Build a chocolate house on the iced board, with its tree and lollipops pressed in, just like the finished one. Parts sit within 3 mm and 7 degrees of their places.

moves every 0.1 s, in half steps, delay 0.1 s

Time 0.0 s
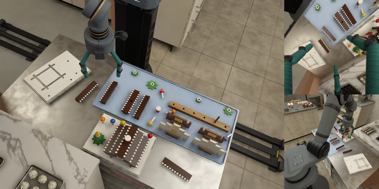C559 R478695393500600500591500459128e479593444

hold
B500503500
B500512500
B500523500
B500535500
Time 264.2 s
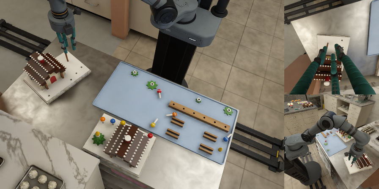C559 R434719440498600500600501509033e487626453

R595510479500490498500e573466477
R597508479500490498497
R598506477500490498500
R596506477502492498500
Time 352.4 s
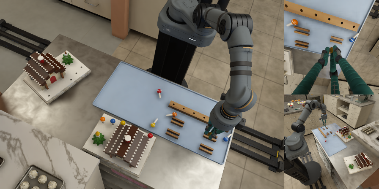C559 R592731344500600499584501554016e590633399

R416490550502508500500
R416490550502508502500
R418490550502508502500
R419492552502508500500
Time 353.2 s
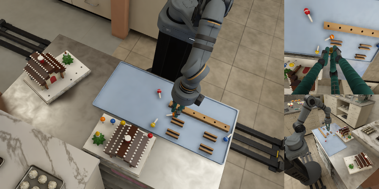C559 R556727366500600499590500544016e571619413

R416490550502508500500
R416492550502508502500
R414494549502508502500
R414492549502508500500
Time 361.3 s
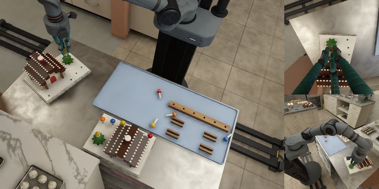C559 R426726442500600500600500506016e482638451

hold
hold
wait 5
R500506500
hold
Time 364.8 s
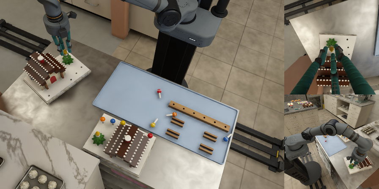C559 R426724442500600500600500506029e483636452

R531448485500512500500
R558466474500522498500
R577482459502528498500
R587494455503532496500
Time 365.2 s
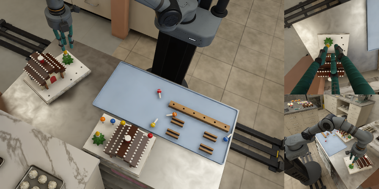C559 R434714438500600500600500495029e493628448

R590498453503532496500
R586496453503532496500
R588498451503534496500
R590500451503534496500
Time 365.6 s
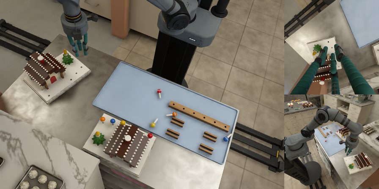C559 R451713429501600501597499474029e505623443

R592500454500532498500
R589498455500532498500
R587496457503534496500
R585498455503534496500e563492479
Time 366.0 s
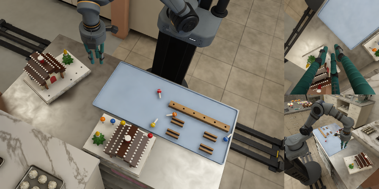C559 R473713418502600501585499448029e524617437

R585498457501532496500
R587498455501532496500
R587498455502534498500
R589500455502534498500
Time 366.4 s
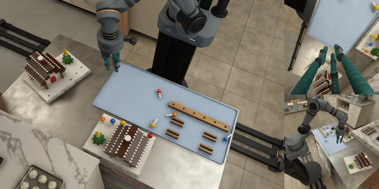C559 R491712408504600501570498428029e538615433

R589500455501532496500
R589498455501532496500
R587498455501534496500
R588498453502534498500
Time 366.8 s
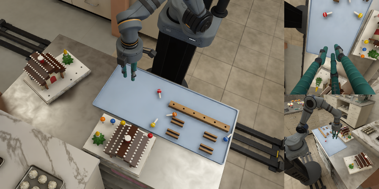C559 R511712398506600501550498413029e550613431

R587500455502532498500
R587500455503532496500
R585498455505532495500
R585498455505532495500
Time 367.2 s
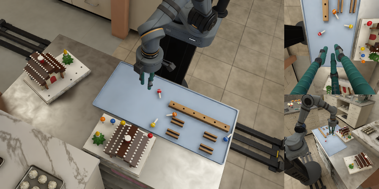C559 R527712390507600501529499404029e558613428

R587498455505534497500
R589496455505534497500e546512482
R591498456505532497500
R591502456503532496500
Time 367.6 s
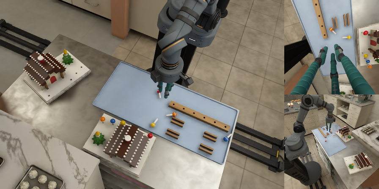C559 R546711380510599504505503400029e567615424

R590500453503532496500
R588498453505532495500
R587500455505534495500
R587500457503534496500
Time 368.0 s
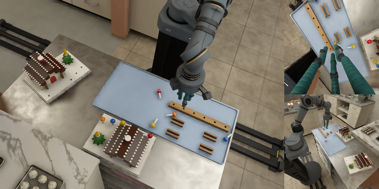C559 R566711370514599504481507402029e575618419

R587498455503532496500
R590498453505532497500
R590500453505534497500
R587500455503534496500
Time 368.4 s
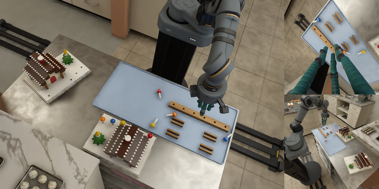C559 R588711359517598505455512412029e585623411

R589498457503532494500
R587496457503532494500
R579498455503530496500
R570498460503526496500
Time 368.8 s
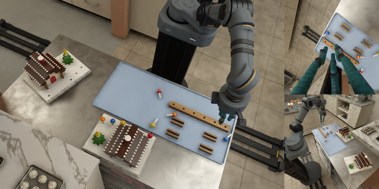C559 R607710350520598504435516426029e593630404

R552498473501520496500
R530498483500512498500
R512500492
R503500496498502498500
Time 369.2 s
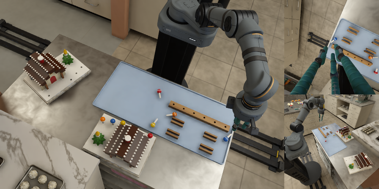C559 R617710344522598503426518435029e596634401

hold
hold
Re504508501
R498508500e504516501
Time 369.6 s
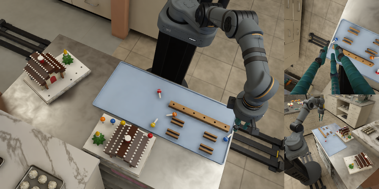C559 R617710344523597502426518435029e596634401

R500524500e500526500
R500540500e500536500
R498550500e500542498
R500548500e500540498
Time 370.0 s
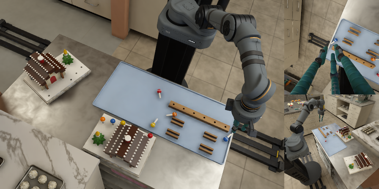C559 R616717344523597502426518435029e596641401

R500542500e500538500
R500538500e500538500
R500538500e500540500
R500538500e500540500
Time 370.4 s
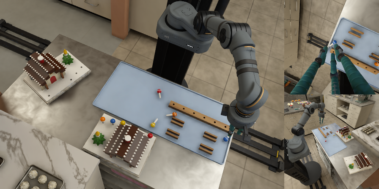C559 R616725344523597502426518435029e596648401

R500538500e500540500
R500538500e500540500
R500530500e500538500
R500514500e498524500
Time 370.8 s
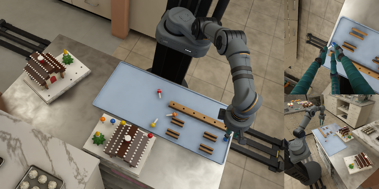C559 R616734344523597502426518435029e596659401

hold
hold
R500502500
hold
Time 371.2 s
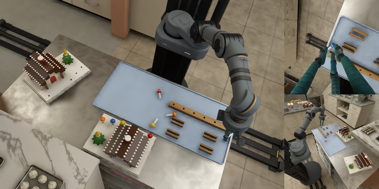C559 R616735344523597502426518435029e596659401

hold
R500506500
R502514500
R502518500
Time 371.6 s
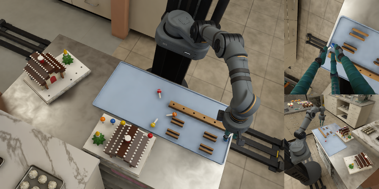C559 R616736344523597502426518435029e596660401

R500518500
hold
hold
R500500500
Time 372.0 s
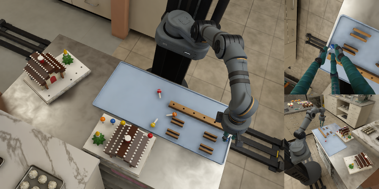C559 R616739344523597502426519435029e596661401

hold
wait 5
R500506500
R500514500
R500518500
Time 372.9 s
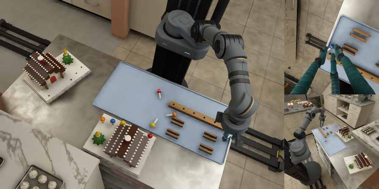C559 R616739344523597502426518435029e596661401

R500518502500498500500
R502518500
R504520501
R504518501
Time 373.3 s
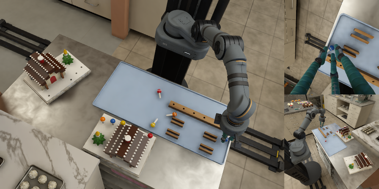C559 R617743345523597502427518434029e597662401

R502514500
R502508500
hold
hold
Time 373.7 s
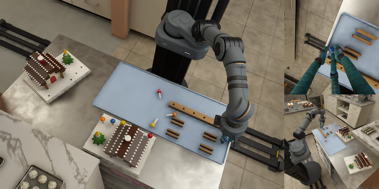C559 R617746345523597502427518434029e597663401

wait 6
R500502498
hold
hold
hold
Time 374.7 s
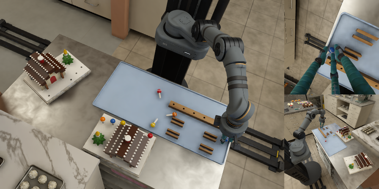C559 R617747344523597502427518434029e597664400

R500500500500500500484
hold
hold
hold
hold
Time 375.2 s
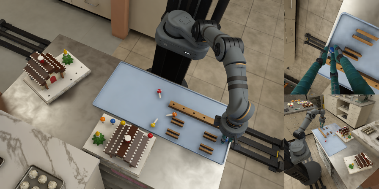C559 R617747344523597502427518434023e597664400

hold
hold
hold
hold
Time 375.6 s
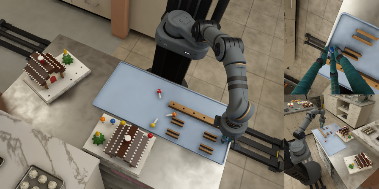C559 R617747344523597502427518434023e597664400

hold
hold
hold
hold
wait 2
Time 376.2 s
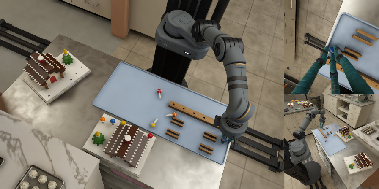C559 R617747344523597502427518434023e597664400

hold
hold
hold
hold
hold
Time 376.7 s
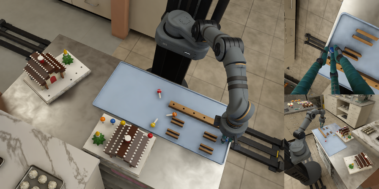C559 R617747344523597502427518434023e597664400

hold
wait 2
R500496500
R498488500
R494478501
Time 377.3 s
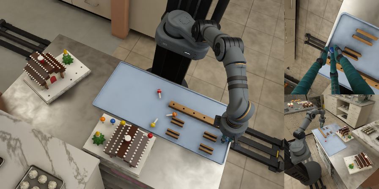C559 R617746344523597502427518434023e597663400

R494474501
R494478499
R496486499
R498492500
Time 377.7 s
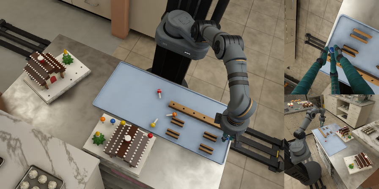C559 R616741344523597502427518434023e596661401

hold
hold
hold
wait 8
R500490500500496500500
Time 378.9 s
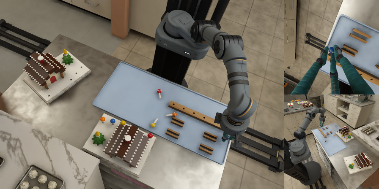C559 R616741344523597502427518434023e596661401

R498478500498492500500
R496458499496484499500
R494442501494474499500
R485446503494468501500
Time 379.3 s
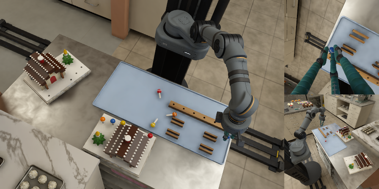C559 R615734344523597502433517427023e595658402

R474460509494466499500
R465476516494464499500
R458488519492464499500
R456494520492464499500
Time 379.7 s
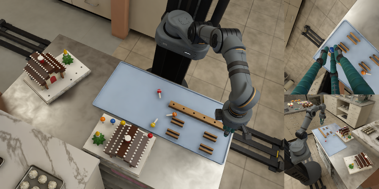C559 R610726346522597502451513414023e591654403

R456496520494466499500
R456494518494466501500
R456492518492464501500
R456492520492464501500
